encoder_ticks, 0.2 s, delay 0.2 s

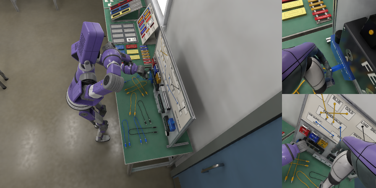R joints 157 25 -94 124 -73 84 -82, 291 6 504, 0 0 -100, 100 0 0, 72, tips 15 -12 123, 15 106 124, 6 44 74, -10 40 66. L joints 42 13 -30 80 5 -90 125, 549 151 62, 38 -39 -84, -4 -91 41, 0, tips 18 -37 107, 19 -53 108, 6 -45 62, -10 -43 56. Torso joints 526. Base. Camera 153 -886 1576, 17 50 -85, 98 -19 8
3833,2330,977,3463,1215,2999,1115,72,15,-12,123,15,106,124,6,44,74,-10,40,66,2522,2200,1703,2964,2109,1019,3467,0,18,-37,107,19,-53,108,6,-45,62,-10,-43,56,526,0,0,2048

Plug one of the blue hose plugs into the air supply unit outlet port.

3834,2331,977,3463,1216,3000,1115,72,15,-12,123,16,106,124,6,44,74,-10,40,66,2521,2200,1703,2964,2109,1019,3468,11,17,-28,107,18,-66,108,6,-45,71,-10,-41,65,526,0,0,2048
